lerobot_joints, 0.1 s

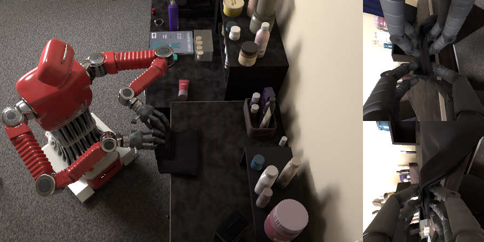R joints 90 14 -62 101 -140 45 30, 665 174 60, 55 80 -24, -13 -20 -97, 1, tips 18 -6 148, 18 10 148, -18 10 148, -18 -8 147. L joints 113 56 -86 139 -156 92 -84, 627 227 53, 94 12 -32, -29 -19 -94, 19, tips 19 17 147, 18 -18 147, -18 -18 147, -18 17 147. Torso joints 137. Camera 1248 -284 1300, -39 40 -83, 72 70 0
{"right_j1.pos": 90.3, "right_j2.pos": 14.2, "right_j3.pos": -62.2, "right_j4.pos": 101.4, "right_j5.pos": -140.1, "right_j6.pos": 44.8, "right_j7.pos": 30.4, "right_grip.pos": 0, "right_thumb_x.pos": 18.1, "right_thumb_y.pos": -6.4, "right_thumb_z.pos": 147.8, "right_index_x.pos": 18.4, "right_index_y.pos": 10.2, "right_index_z.pos": 147.9, "right_middle_x.pos": -18.4, "right_middle_y.pos": 9.8, "right_middle_z.pos": 148.0, "right_ring_x.pos": -18.4, "right_ring_y.pos": -7.7, "right_ring_z.pos": 147.4, "left_j1.pos": 113.2, "left_j2.pos": 55.8, "left_j3.pos": -85.6, "left_j4.pos": 139.0, "left_j5.pos": -156.1, "left_j6.pos": 91.8, "left_j7.pos": -83.8, "left_grip.pos": 15, "left_thumb_x.pos": 18.8, "left_thumb_y.pos": 17.3, "left_thumb_z.pos": 146.6, "left_index_x.pos": 18.4, "left_index_y.pos": -17.6, "left_index_z.pos": 146.6, "left_middle_x.pos": -18.4, "left_middle_y.pos": -17.7, "left_middle_z.pos": 146.5, "left_ring_x.pos": -18.4, "left_ring_y.pos": 17.3, "left_ring_z.pos": 146.6, "t1.pos": 136.7}

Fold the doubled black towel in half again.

{"right_j1.pos": 90.3, "right_j2.pos": 14.2, "right_j3.pos": -62.2, "right_j4.pos": 101.4, "right_j5.pos": -140.1, "right_j6.pos": 44.8, "right_j7.pos": 30.4, "right_grip.pos": 0, "right_thumb_x.pos": 18.1, "right_thumb_y.pos": 21.6, "right_thumb_z.pos": 131.0, "right_index_x.pos": 18.4, "right_index_y.pos": -28.8, "right_index_z.pos": 122.9, "right_middle_x.pos": -18.4, "right_middle_y.pos": -28.6, "right_middle_z.pos": 122.9, "right_ring_x.pos": -18.4, "right_ring_y.pos": 28.8, "right_ring_z.pos": 122.9, "left_j1.pos": 112.9, "left_j2.pos": 55.8, "left_j3.pos": -85.9, "left_j4.pos": 139.2, "left_j5.pos": -156.5, "left_j6.pos": 91.9, "left_j7.pos": -83.6, "left_grip.pos": 8, "left_thumb_x.pos": 18.8, "left_thumb_y.pos": 12.3, "left_thumb_z.pos": 146.6, "left_index_x.pos": 18.4, "left_index_y.pos": -12.6, "left_index_z.pos": 146.6, "left_middle_x.pos": -18.4, "left_middle_y.pos": -12.7, "left_middle_z.pos": 146.5, "left_ring_x.pos": -18.4, "left_ring_y.pos": 12.3, "left_ring_z.pos": 146.7, "t1.pos": 136.6}
